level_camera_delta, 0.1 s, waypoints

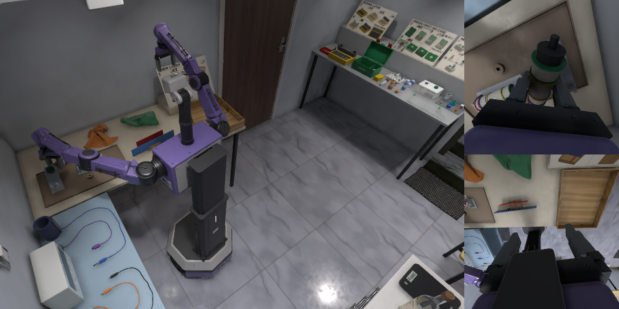R -350 847 1491, 0 100 0, 70 0 72, 94. L -941 1229 993, 1 99 -15, -100 0 -2, 47. Base. Camera 1372, 4 73 68, 100 -6 0

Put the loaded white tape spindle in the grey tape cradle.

R500499500 L477513493522470504477 B500500500
